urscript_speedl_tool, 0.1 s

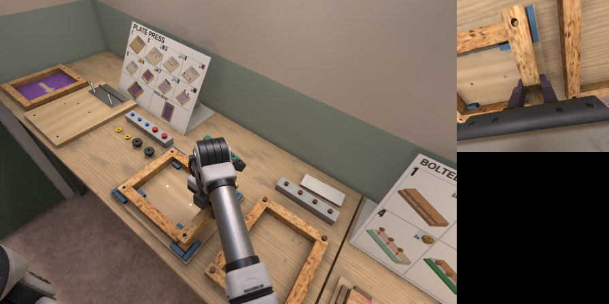R -3 570 300, 0 100 0, 79 0 -61, 29. Base. Camera 644, 6 74 67, 100 -8 0

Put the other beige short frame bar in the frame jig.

speedl(in_tool([0.004, 0.001, 0.056, 0.00, 0.00, 0.00]), a=5)
rq_move(255)
set_base([0.000, 0.000, 0.00])
